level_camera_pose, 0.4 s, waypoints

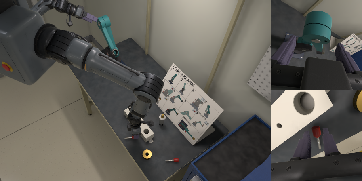R -4 1213 622, 0 100 0, 15 0 -99, 29. L -281 864 1265, 81 57 13, 48 -53 -70, 94. Base. Camera 1264, 0 79 62, 100 0 0
R499803405500600500515500401029 L430716566581557513548447430094 B500500500

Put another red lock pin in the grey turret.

R499812406500600500514500401029 L443725569
